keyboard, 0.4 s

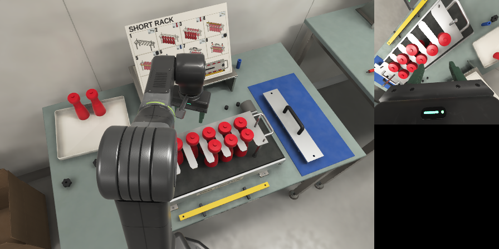R 20 743 460, 1 100 0, -97 1 25, 64. Base. Camera 1082, 1 87 50, 100 -1 0

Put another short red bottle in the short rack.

> a80 f16 w43 q7
